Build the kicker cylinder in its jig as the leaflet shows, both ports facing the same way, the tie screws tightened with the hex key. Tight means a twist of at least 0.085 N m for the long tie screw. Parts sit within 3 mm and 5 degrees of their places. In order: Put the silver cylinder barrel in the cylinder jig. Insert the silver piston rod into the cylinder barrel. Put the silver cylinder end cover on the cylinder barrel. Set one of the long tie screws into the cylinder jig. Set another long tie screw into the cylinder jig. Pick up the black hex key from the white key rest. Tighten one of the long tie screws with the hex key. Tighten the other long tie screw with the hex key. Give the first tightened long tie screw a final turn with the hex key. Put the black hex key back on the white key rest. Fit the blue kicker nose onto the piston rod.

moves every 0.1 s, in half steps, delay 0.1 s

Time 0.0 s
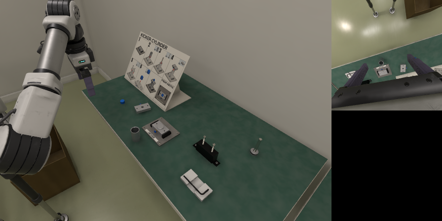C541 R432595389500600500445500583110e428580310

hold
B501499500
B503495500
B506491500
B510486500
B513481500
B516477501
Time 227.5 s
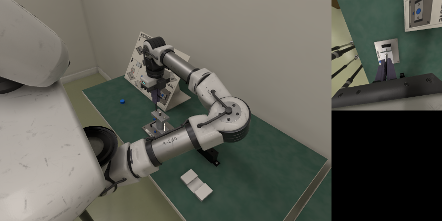C541 R491628410500600500575500567005e539580334

R500502503500516500500e500500500
R501502501501516501500e504512502
R501502501501518501500e506516503
R501502501501518501500e504514504
R500502503501518499500
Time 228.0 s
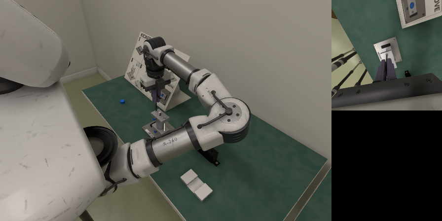C541 R491628410499600500584500554005e539581334

R500502503501518499500
R500502503501518499500
R501500501501518501500
R501502501501516501500
R501502501501512499500
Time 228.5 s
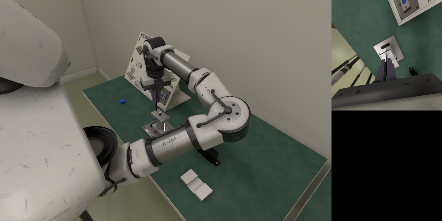C541 R491628409499600500592501539005e539580334

R501500501501508499500
hold
hold
R499500501501478499500
R499500501501454499500
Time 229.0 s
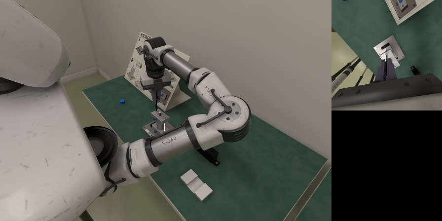C541 R491628409499600500593500536005e539579333

R500500503500434500500
R501500501501420501500
R501500501501412501500
R500500500503412500500
R499500501501412499500e503510506
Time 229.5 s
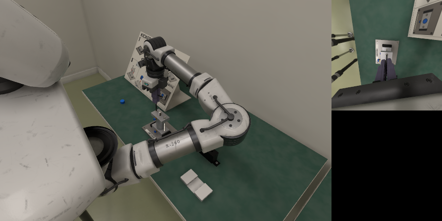C541 R491628410499600500549500587005e541587336

R499500501500412500500e499496501
R500500500500412500500e497492497
R500500500500412500500
R500500500500412500500e500496497
R500500500500412500500e500496497
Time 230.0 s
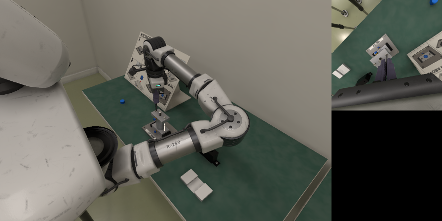C541 R490628409500600499468500595005e541589338

R503500500501414501500e501504499
R501500501500414500500e501500499
R501500501500412500500e499494499
R500500500501414499500e497490497
R500500500501428499500
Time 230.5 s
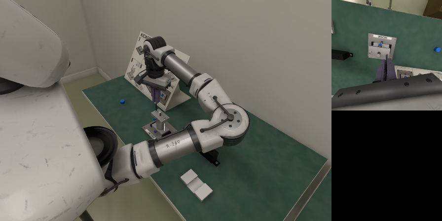C541 R490628409499600499409500541005e541588337

R500500500501442499500
R500500500500460500500
R500500500500478500500
R500500500500490500500
R501500499500496500500
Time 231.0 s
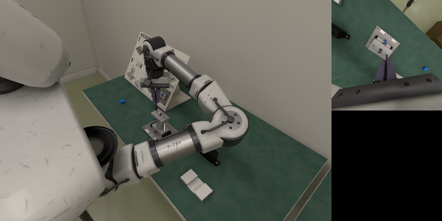C541 R490628409500600499400500502005e542591339

R501500499500498500500
hold
hold
R500494500
R500486500
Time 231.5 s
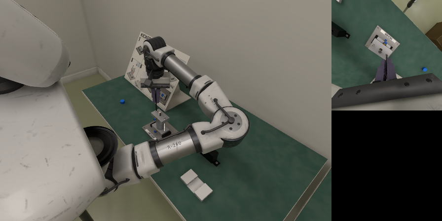C541 R490628409500600500400500501005e542591338

R500478500
R500474500
R501472499500504500500
R504474496500510500500
R509484489500518500500
